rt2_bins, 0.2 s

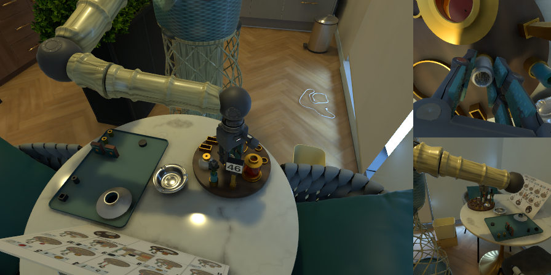R 705 -61 813, 0 0 -100, 36 -93 0, 27. Camera 1169 -229 1431, -68 13 -72, 22 98 -3

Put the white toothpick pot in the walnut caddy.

0 128 128 126 128 128 128 215
